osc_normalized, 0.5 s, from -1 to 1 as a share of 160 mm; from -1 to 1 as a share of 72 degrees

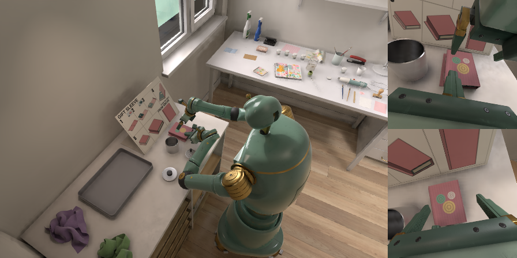R 634 -54 86, 41 6 -91, 15 -99 0, 110. L 568 -5 56, 86 3 -50, 4 -100 1, 0. Base. Camera -31 720 1187, 39 -53 -76, -80 -59 0

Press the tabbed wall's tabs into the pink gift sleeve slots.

[-0.059, -0.129, 0.167, 0.003, -0.051, 0.001, -1.00, -0.252, 0.254, 0.279, -0.003, 0.078, -0.003, 1.00, 0.000, 0.000, 0.000]
